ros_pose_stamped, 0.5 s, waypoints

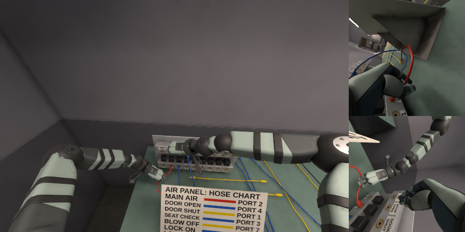R 503 49 1118, 46 15 -88, -1 99 16, 0, tips 12 37 104, 20 42 105, 6 43 105, -8 36 47. L 476 133 890, 21 -12 -97, 23 97 -7, 0, tips 12 -31 104, 13 -48 106, 5 -37 62, -8 -34 56. Base. Camera 144 10 1595, 81 9 -58, 11 -99 0
right_pose: {position: {x: 0.5030, y: 0.0492, z: 1.1184}, orientation: {x: 0.012, y: 0.968, z: 0.079, w: 0.237}}
right_gripper: {position: 0.0000}
right_thumb: {thumb_x: 0.0124, thumb_y: 0.0373, thumb_z: 0.1041}
right_index: {index_x: 0.0199, index_y: 0.0416, index_z: 0.1053}
right_middle: {middle_x: 0.0058, middle_y: 0.0432, middle_z: 0.1050}
right_ring: {ring_x: -0.0084, ring_y: 0.0359, ring_z: 0.0474}
left_pose: {position: {x: 0.4764, y: 0.1329, z: 0.8899}, orientation: {x: 0.113, y: 0.986, z: -0.049, w: 0.111}}
left_gripper: {position: 0.0000}
left_thumb: {thumb_x: 0.0123, thumb_y: -0.0307, thumb_z: 0.1040}
left_index: {index_x: 0.0133, index_y: -0.0483, index_z: 0.1057}
left_middle: {middle_x: 0.0053, middle_y: -0.0371, middle_z: 0.0625}
left_ring: {ring_x: -0.0084, ring_y: -0.0337, ring_z: 0.0556}
base: {forward: 0.0000, left: 0.0000, turn_left: 0.000}

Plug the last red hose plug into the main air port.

right_pose: {position: {x: 0.5030, y: 0.0493, z: 1.1184}, orientation: {x: 0.012, y: 0.968, z: 0.079, w: 0.237}}
right_thumb: {thumb_x: 0.0135, thumb_y: 0.0463, thumb_z: 0.1008}
right_index: {index_x: 0.0189, index_y: 0.0369, index_z: 0.1035}
right_middle: {middle_x: 0.0053, middle_y: 0.0395, middle_z: 0.1033}
right_ring: {ring_x: -0.0083, ring_y: 0.0356, ring_z: 0.0475}
left_pose: {position: {x: 0.4745, y: 0.1452, z: 0.8950}, orientation: {x: 0.105, y: 0.988, z: -0.046, w: 0.106}}
left_thumb: {thumb_x: 0.0122, thumb_y: -0.0309, thumb_z: 0.1040}
left_index: {index_x: 0.0133, index_y: -0.0463, index_z: 0.1058}
left_ring: {ring_x: -0.0080, ring_y: -0.0340, ring_z: 0.0551}
base: {forward: -0.0001, left: 0.0000, turn_left: 0.000}
